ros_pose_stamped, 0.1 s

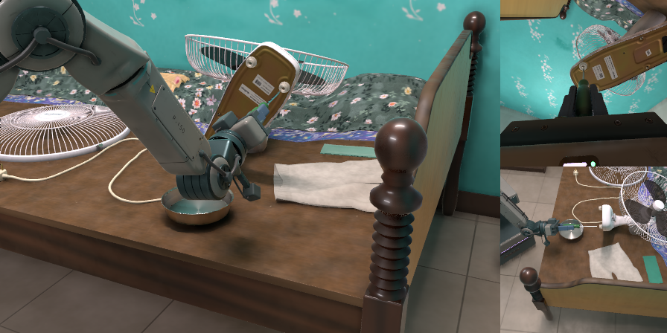R 716 255 707, 67 73 17, -55 63 -55, 20. Camera 390 -649 1007, 30 87 -39, 94 -33 -2
pose: {position: {x: 0.7162, y: 0.2555, z: 0.7072}, orientation: {x: -0.422, y: 0.488, z: 0.089, w: 0.759}}
gripper: {position: 0.0199}

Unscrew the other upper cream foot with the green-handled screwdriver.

pose: {position: {x: 0.7156, y: 0.2562, z: 0.7078}, orientation: {x: -0.274, y: 0.581, z: 0.282, w: 0.712}}
gripper: {position: 0.0000}
